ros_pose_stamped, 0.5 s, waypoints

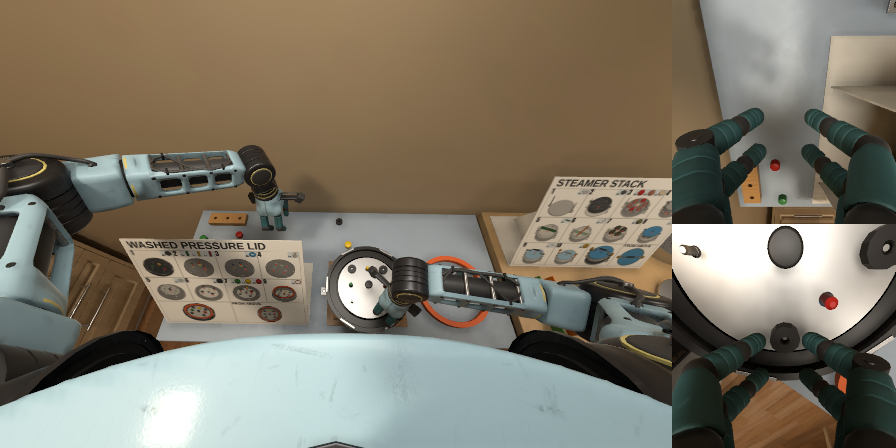R 223 -151 93, -6 -6 -100, 69 -73 0, 30, tips 18 -23 131, 19 23 131, -19 22 131, -19 -22 131. L 459 170 156, 0 0 -100, -100 3 0, 34, tips 18 25 131, 19 -25 131, -19 -25 131, -19 25 131. Base. Head 0 60. Camera 120 0 729, 49 0 -87, 0 -100 0
right_pose: {position: {x: 0.2230, y: -0.1508, z: 0.0933}, orientation: {x: 0.929, y: 0.369, z: -0.038, w: 0.016}}
right_gripper: {position: 0.0303}
right_thumb: {thumb_x: 0.0182, thumb_y: -0.0231, thumb_z: 0.1311}
right_index: {index_x: 0.0186, index_y: 0.0234, index_z: 0.1312}
right_middle: {middle_x: -0.0186, middle_y: 0.0221, middle_z: 0.1307}
right_ring: {ring_x: -0.0186, ring_y: -0.0223, ring_z: 0.1309}
left_pose: {position: {x: 0.4594, y: 0.1703, z: 0.1564}, orientation: {x: -0.697, y: 0.718, z: 0.001, w: 0.001}}
left_gripper: {position: 0.0341}
left_thumb: {thumb_x: 0.0183, thumb_y: 0.0253, thumb_z: 0.1309}
left_index: {index_x: 0.0186, index_y: -0.0250, index_z: 0.1312}
left_middle: {middle_x: -0.0186, middle_y: -0.0245, middle_z: 0.1308}
left_ring: {ring_x: -0.0186, ring_y: 0.0247, ring_z: 0.1309}
base: {forward: 0.0000, left: 0.0000, turn_left: 0.000}
head: {pan: -0.001, tilt: 1.052}

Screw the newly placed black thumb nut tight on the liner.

right_pose: {position: {x: 0.2430, y: -0.1548, z: 0.0933}, orientation: {x: 0.577, y: 0.816, z: -0.022, w: 0.034}}
right_gripper: {position: 0.0193}
right_thumb: {thumb_x: 0.0182, thumb_y: -0.0170, thumb_z: 0.1311}
right_index: {index_x: 0.0186, index_y: 0.0187, index_z: 0.1312}
right_middle: {middle_x: -0.0186, middle_y: 0.0185, middle_z: 0.1307}
right_ring: {ring_x: -0.0186, ring_y: -0.0175, ring_z: 0.1309}
left_pose: {position: {x: 0.4597, y: 0.1698, z: 0.1563}, orientation: {x: -0.697, y: 0.718, z: 0.001, w: 0.001}}
left_gripper: {position: 0.0346}
left_thumb: {thumb_x: 0.0183, thumb_y: 0.0260, thumb_z: 0.1310}
left_index: {index_x: 0.0186, index_y: -0.0249, index_z: 0.1313}
left_middle: {middle_x: -0.0186, middle_y: -0.0242, middle_z: 0.1312}
left_ring: {ring_x: -0.0186, ring_y: 0.0245, ring_z: 0.1310}
base: {forward: 0.0002, left: -0.0005, turn_left: 0.000}
